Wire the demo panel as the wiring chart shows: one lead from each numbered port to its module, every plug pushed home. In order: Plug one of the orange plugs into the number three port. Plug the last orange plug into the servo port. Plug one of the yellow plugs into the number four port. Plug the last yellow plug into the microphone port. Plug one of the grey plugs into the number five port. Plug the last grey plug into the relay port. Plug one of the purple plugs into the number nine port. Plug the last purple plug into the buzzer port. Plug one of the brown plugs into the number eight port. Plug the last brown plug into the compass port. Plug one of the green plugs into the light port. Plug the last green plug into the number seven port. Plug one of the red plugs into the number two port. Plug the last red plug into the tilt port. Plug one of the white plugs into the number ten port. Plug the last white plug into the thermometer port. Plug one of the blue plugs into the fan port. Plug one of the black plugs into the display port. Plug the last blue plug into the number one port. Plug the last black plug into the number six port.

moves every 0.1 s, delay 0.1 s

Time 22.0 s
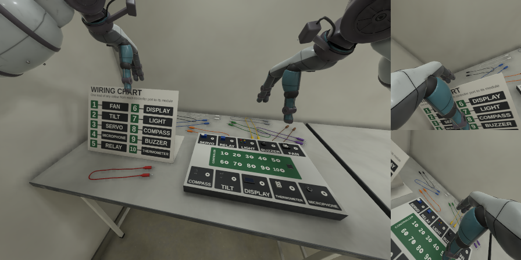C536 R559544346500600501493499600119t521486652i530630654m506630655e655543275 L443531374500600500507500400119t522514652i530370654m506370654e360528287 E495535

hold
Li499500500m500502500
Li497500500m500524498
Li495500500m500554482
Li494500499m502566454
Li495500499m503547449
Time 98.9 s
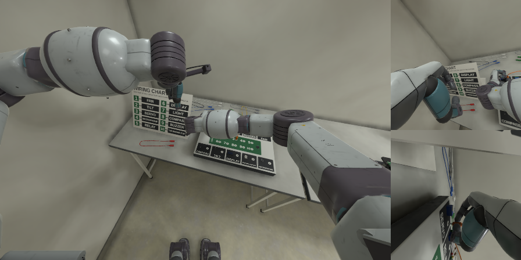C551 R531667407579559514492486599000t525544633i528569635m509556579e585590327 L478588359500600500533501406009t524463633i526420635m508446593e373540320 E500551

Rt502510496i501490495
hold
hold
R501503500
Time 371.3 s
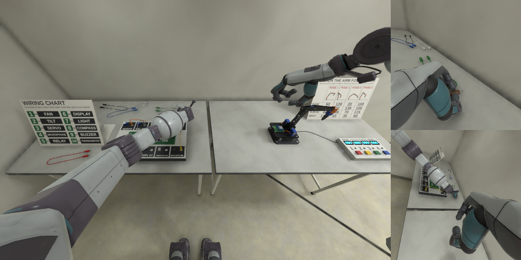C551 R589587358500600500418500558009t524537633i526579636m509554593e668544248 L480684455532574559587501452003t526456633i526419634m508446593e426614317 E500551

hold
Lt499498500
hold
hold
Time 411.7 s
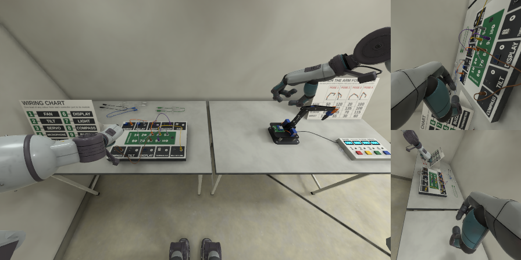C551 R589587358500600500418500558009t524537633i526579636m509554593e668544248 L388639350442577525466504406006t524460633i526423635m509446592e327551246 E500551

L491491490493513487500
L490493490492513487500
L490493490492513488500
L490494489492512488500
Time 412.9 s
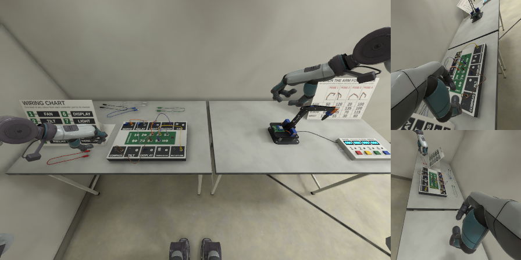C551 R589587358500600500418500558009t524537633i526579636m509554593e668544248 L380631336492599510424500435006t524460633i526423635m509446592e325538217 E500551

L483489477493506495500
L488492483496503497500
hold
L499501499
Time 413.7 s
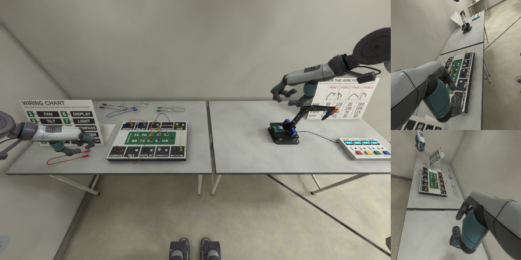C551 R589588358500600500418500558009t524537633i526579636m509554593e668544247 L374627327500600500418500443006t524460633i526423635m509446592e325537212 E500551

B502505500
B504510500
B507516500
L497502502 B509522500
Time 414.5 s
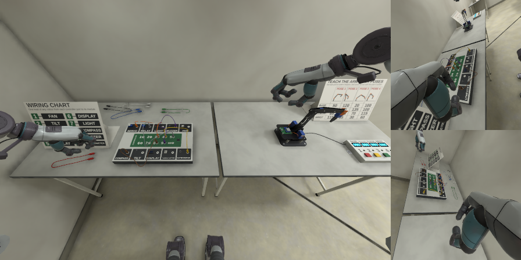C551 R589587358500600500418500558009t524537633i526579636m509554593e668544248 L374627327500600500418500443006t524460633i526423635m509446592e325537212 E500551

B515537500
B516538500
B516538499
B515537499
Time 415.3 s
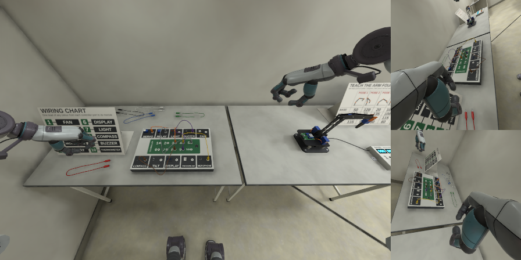C551 R589587358500600500418500558009t524537633i526579636m509554593e668544248 L374627327500600500418500443006t524460633i526423635m509446592e326537212 E500551

B508518500
B505513500
B502507500
hold
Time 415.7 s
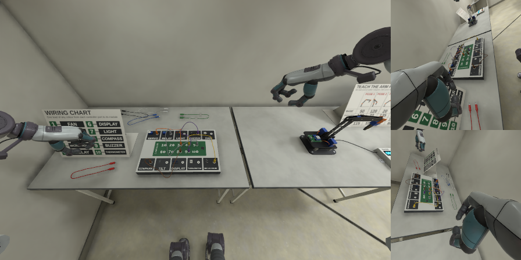C551 R589587358500600500418500558009t524537633i526579636m509554593e668544247 L374628327500600500418500443006t524460633i526423635m509446592e326537211 E500551

hold
hold
hold
hold
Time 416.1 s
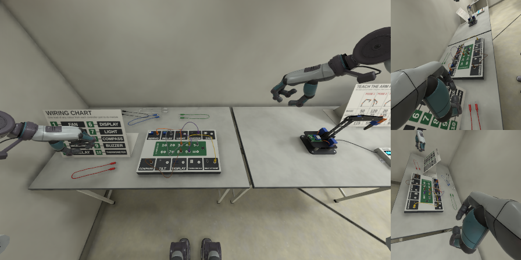C551 R589587359500600500418500558009t524537633i526579636m509554593e667544248 L374627327500600500418500443006t524460633i526423635m509446592e325537212 E500551

hold
hold
hold
hold
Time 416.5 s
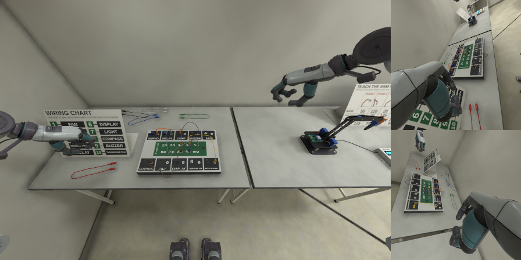C551 R589587358500600500418500558009t524537633i526579636m509554593e668544248 L374627327500600500418500443006t524460633i526423635m509446592e326537212 E500551

hold
R485508511499502501500
R469516521497505502500
R458522528496507503500
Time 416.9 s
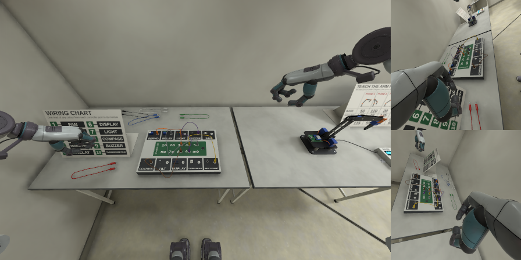C551 R588588360500600500419500559009t524537633i526579636m509554593e667544250 L374627327500600500418500443006t524460633i526423635m509446592e325537212 E500551

R457522530496508503500
R458522529496509504500
R458521528496509504500e482512541
R458521528496510505500
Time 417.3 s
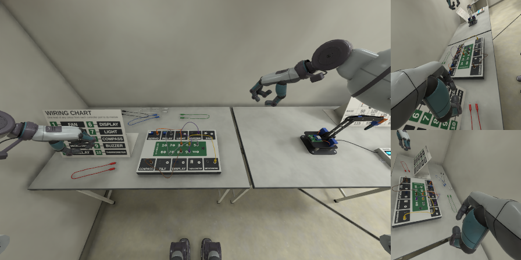C551 R571597371495600493426501567009t524537633i526579636m509554593e662551267 L374627327500600500418500443006t524460633i526423635m509446592e325537212 E500551

R458521528496511505500
R458523529496512506500
R458523529496512506500
R458523528496513507500e477515531
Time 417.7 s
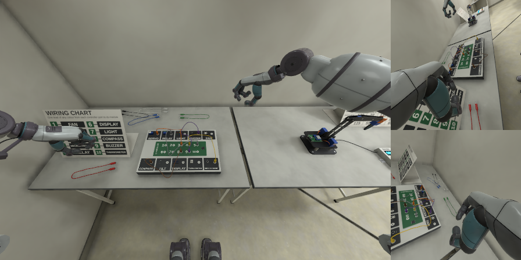C551 R553605382486598487437501577009t524537633i526579636m509554593e653556283 L374627327500600500418500443006t524460633i526423635m509446592e325537212 E500551

R458523527496513507500e477514530
R459522528497514508500
R459524528497514508500
R459523528498514508500
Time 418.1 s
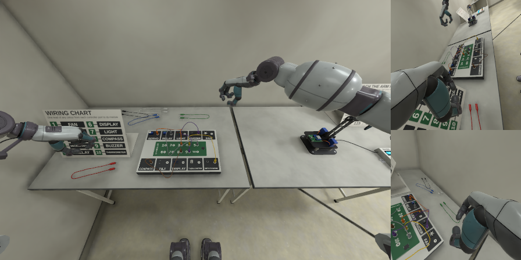C551 R536615393474595484452501587009t524537633i526579636m509554593e643563296 L374627327500600500418500443006t524460633i526423635m509446592e325537212 E500551

R458524527498514508500
R459525527498514509500
R459525527498514509500e469522520
R460527527499514508500e468522519
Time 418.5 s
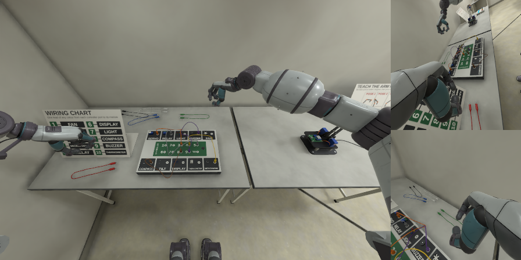C551 R518624404460591486469501595009t524537633i526579636m509554593e631572306 L374627327500600500418500443006t524460633i526423635m509446592e325537212 E500551

R460527527500513508500
R461531526500513508500
R462531525500513508500
R464534524501512507500
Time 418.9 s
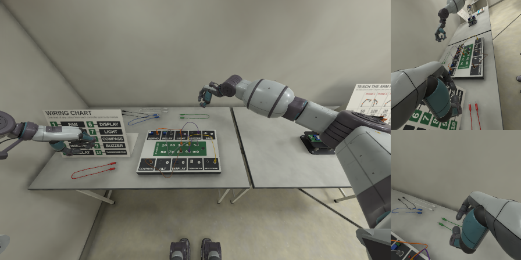C551 R501635416448585492486501599009t524537633i526579636m509554593e618582313 L374627327500600500418500443006t524460633i526423635m509446592e325537212 E500551

R466538522501511507500
R472544518501511507500e464535501
R478548514501511506500e468536496
R487553508502509505500e473538490
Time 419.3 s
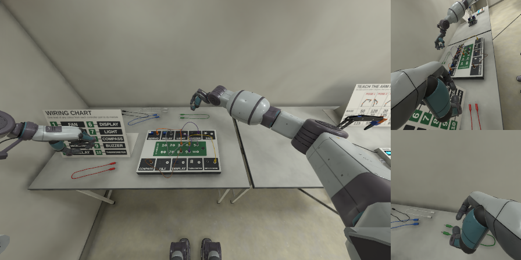C551 R487649425439579499501501600009t524537633i526579636m509554593e602595317 L374627327500600500418500443006t524460633i526423635m509446592e325537212 E500551

R493554503502508505500e477538486
R499548501502506503500
R500538500501504502500
R500524500
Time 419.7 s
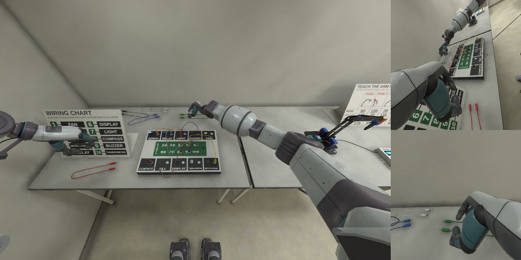C551 R483669428434575507511501599009t524537633i526579636m509554593e593608313 L374627327500600500418500443006t524460633i526423635m509446592e325537212 E500551

R500512500
hold
hold
hold
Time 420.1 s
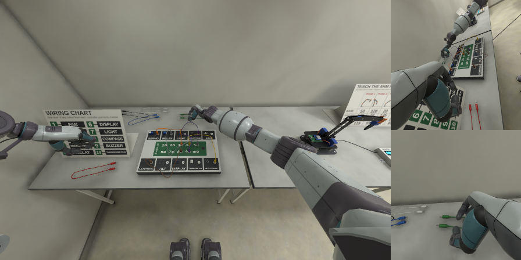C551 R483676428433574508513500599009t524537633i526579636m509554593e590611311 L374627327500600500418500443006t524460633i526423635m509446592e325537212 E500551

hold
hold
R488506506500498500500
R476512512500497500500
R472515513500497500500
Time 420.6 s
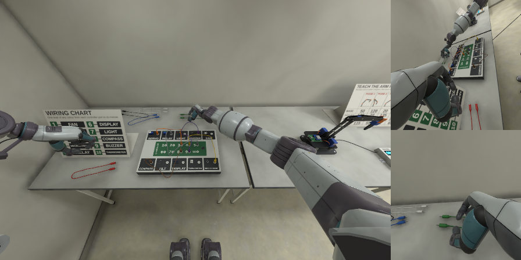C551 R482676429433574508512500599009t524537633i526579636m509554593e588611312 L374627327500600500418500443006t524460633i526423635m509446592e325537212 E500551

R479515510
R489515505
R495513502501500500500e488501503
R496509500
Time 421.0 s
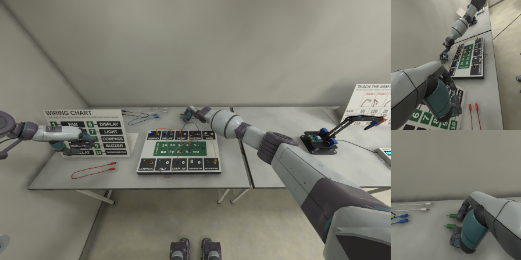C551 R473683433433574505509501600009t524537633i526579636m509554593e577610317 L374628327500600500418500443006t524460633i526423635m509446592e326537212 E500551

R493507500
R489507500m499501500
R489508500
R491510499
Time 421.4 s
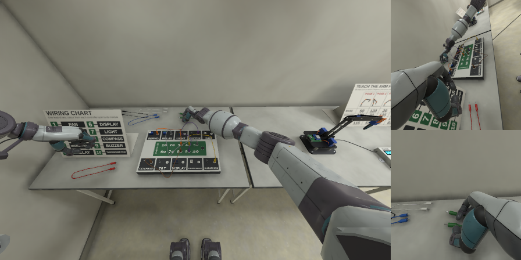C551 R470684434433574507509499600008t525538632i526579635m509554593e574611318 L374627327500600500418500443006t524460633i526423635m509446592e325537213 E500551

R495512499t499498502i500501500
R496513499
hold
Rt497497503m501500500
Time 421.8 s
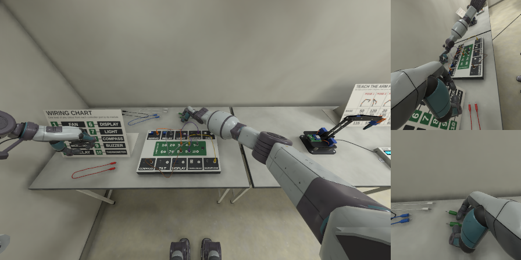C551 R469684435433574507509499600007t526539632i526579634m508554593e572611319 L374627328500600500418500443006t524460633i526423635m509446592e325537213 E500551

Ri499502501
Rt496496504i499502502
hold
hold
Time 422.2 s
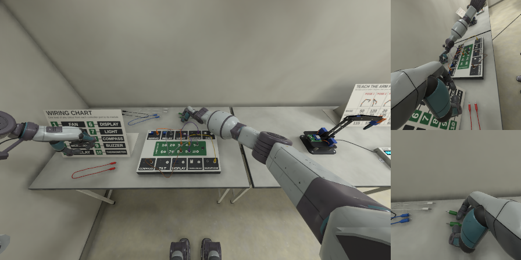C551 R469684434433574507509499600007t526539632i526579634m509554593e572611319 L374627328500600500418500443006t524460633i526423635m509446592e325537213 E500551

Rt495495504i499502502
hold
R496507501t495494504m500500501
R495502504
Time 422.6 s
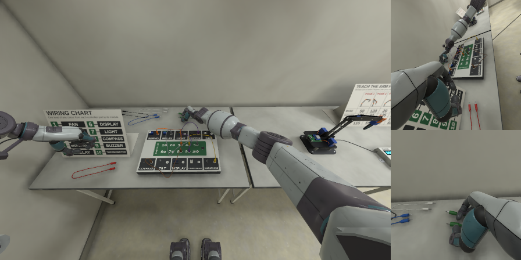C551 R469684434433574507509499600007t525539632i526579635m509554593e572611319 L374627327500600500418500443006t524460633i526423635m509446592e325537213 E500551

R495501500t495494504
R496503492
R499504486500500500500
R500505484t498495502i500499500m500500499
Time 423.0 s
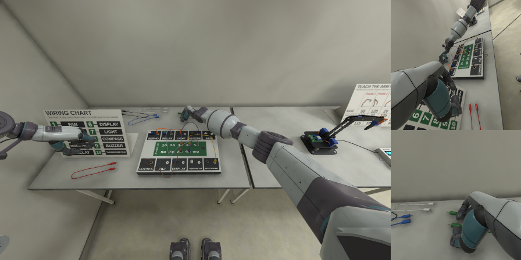C551 R468683433433574506509500600010t523537634i526581637m509554594e573611317 L374627327500600500418500443006t524460633i526423635m509446592e325537212 E500551

R501505484t498496501i500499499
R501506486
R501505490t498497501i500499499
R500505494t498497501
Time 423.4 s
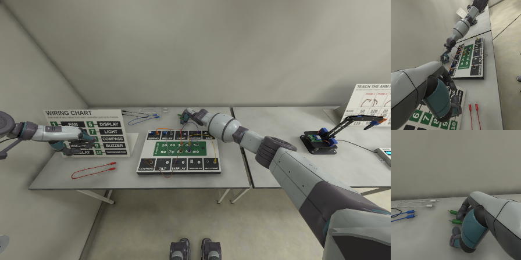C551 R468683428433574506509500600010t523536635i526580636m509554593e576615314 L374627327500600500418500443006t524460633i526423635m509446592e325537212 E500551

Rt499497501
hold
Rt499497501
Rt499497500
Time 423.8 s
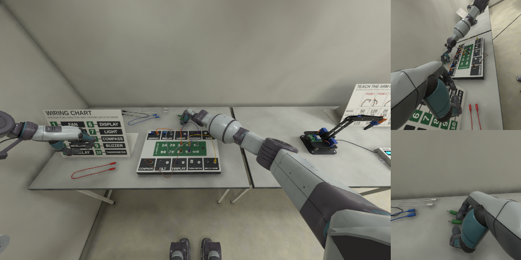C551 R468683426433574506509500600010t524537634i526580635m509554593e577615313 L374627327500600500418500443006t524460633i526423635m509446592e325537212 E500551

hold
hold
Rt499498501
R502502501
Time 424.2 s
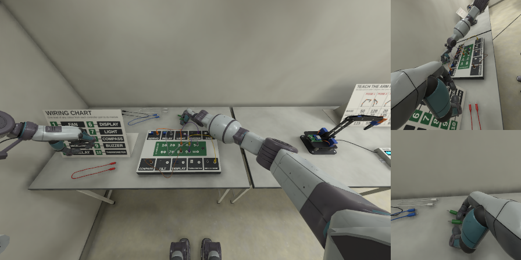C551 R468683426433574506509500600011t524536633i526579635m509554593e577615313 L374627327500600500418500443006t524460633i526423635m509446592e325537212 E500551

R505498508t499499501
R507496513e500487511
R505502511t499501500e497489509
R499510504t501502499e493497504
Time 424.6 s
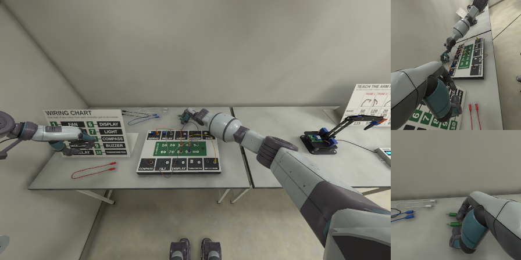C551 R470682429433574506509500600012t523535634i526579635m509554593e577613315 L374627327500600500418500443006t524460633i526423635m509446592e325537212 E500551

R493512499e489504500
R490509499e488505500
R491511499e489505499
R494513499e492505499
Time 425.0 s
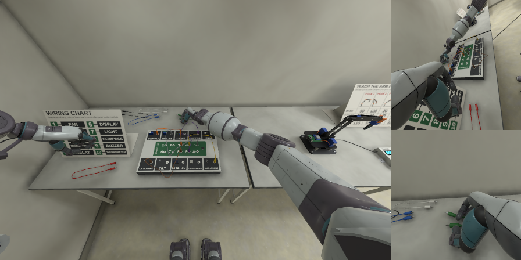C551 R468684431433574506509500600009t525538632i526579635m509554593e574612317 L374627328500600500418500443006t524460633i526423635m509446592e325537213 E500551

Rt499501500i500498500m500500498e495504499
Rt499503499i501496499m500500496
Rt499504499i501495499
Rm500500496
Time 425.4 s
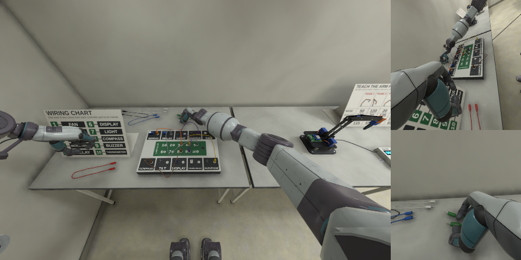C551 R467684431433574507509499600006t526539631i527577633m509555591e573612317 L374627327500600500418500443006t524460633i526423635m509446592e325537213 E500551

Rt498501501i500499501m500500496
R498511498t498499502m500500496
Ri499501502m500500496
hold
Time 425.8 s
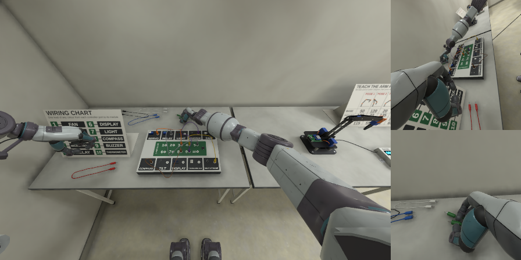C551 R467684431433574507509499600002t527542630i527574633m508555586e573612317 L374627327500600500418500443006t524460633i526423635m509446592e325537213 E500551

Rm501500500
Rm500499502
R498510498499502500500t498498502m500499503
R498508500499508500500m500500504
